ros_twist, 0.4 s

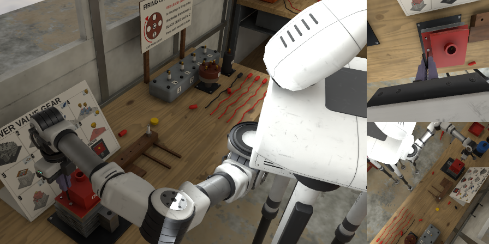R 709 186 211, 0 0 -100, -23 -97 0, 4. Base. Camera 256 667 957, 20 -74 -64, -95 -30 5

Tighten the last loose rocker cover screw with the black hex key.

twist: {linear: {x: 0.000, y: 0.000, z: -0.006}, angular: {x: 0.00, y: 0.00, z: 0.06}}
gripper: {position: 0.000}
cmd_vel: {linear: {x: 0.000, y: 0.000}, angular: {z: 0.000}}
